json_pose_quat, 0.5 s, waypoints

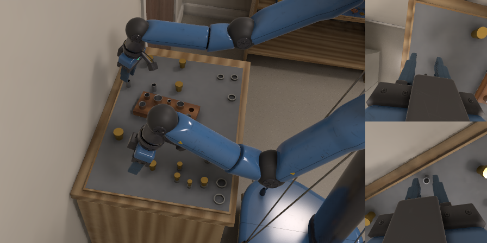R 749 -163 70, 23 -8 -97, -32 -95 0, 29. L 628 216 113, 34 0 -94, 0 -100 0, 40. Base. Camera 435 811 1070, 7 -62 -78, -99 -16 4
{"right": {"position": [0.749, -0.163, 0.070], "rotation": [0.020, 0.979, -0.161, 0.122], "gripper": 0.029}, "left": {"position": [0.628, 0.216, 0.113], "rotation": [0.002, -0.985, 0.002, -0.174], "gripper": 0.040}, "base": [0.000, 0.000, 0.000]}

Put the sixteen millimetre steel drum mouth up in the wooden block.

{"right": {"position": [0.748, -0.163, 0.044]}}
